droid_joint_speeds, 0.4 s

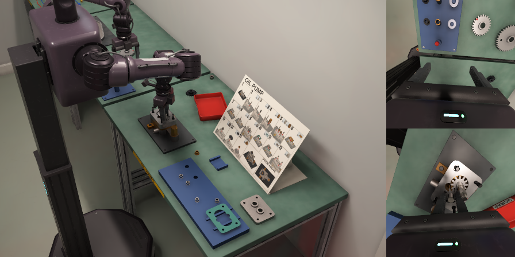R joints 82 10 -112 93 -66 -9 43, 393 6 65, 0 0 -100, 77 64 0, 24. L joints 101 80 -114 119 -77 -5 38, 371 355 171, 0 0 -100, 100 1 0, 98. Torso joints 893. Base. Camera -247 -1406 1256, 37 68 -63, 87 -49 0

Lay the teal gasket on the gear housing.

[0.11, 0.05, 0.04, 0.14, -0.07, 0.06, 0.10, 0.78, -0.01, 0.00, -0.01, 0.00, 0.02, -0.01, 0.00, 0.11, 0.007, 0.000, 0.000, 0.000]
